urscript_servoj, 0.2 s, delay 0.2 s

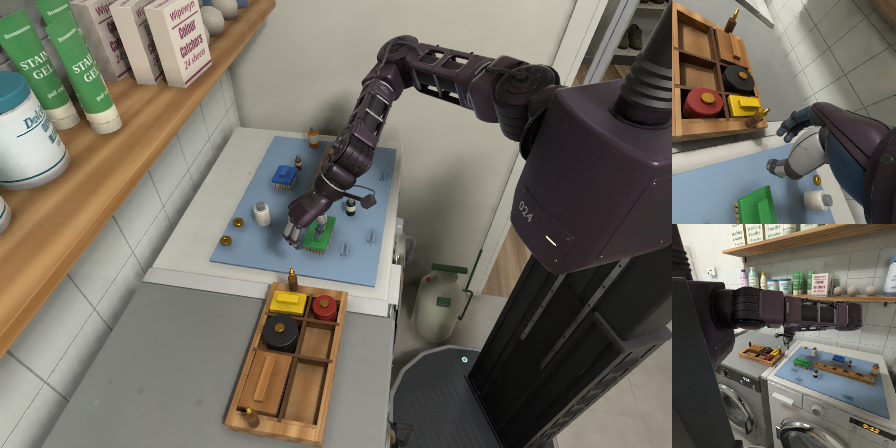R joints 61 76 -86 128 32 -51 55, 430 -242 970, 8 -7 -99, 96 27 5, 32, tips 12 17 104, 20 62 105, 5 62 105, -8 34 55, -18 32 50. Torso joints 757. Base. Camera 520 323 1603, -18 -67 -72, -96 27 -1
servoj([1.0581, 1.3235, -1.4988, 2.2390, 0.5648, -0.8924, 0.9529])
rq_move(152)
set_thumb([0.012, 0.017, 0.104])
set_index([0.020, 0.062, 0.105])
set_middle([0.005, 0.062, 0.105])
set_ring([-0.008, 0.034, 0.055])
set_little([-0.018, 0.032, 0.050])
set_torso([0.757])
set_base([0.000, 0.000, 0.0000])

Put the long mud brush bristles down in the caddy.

servoj([0.9792, 1.3841, -1.4715, 2.2793, 0.4614, -1.0201, 1.2681])
set_ring([-0.008, 0.034, 0.054])
set_base([0.000, 0.000, 0.0001])
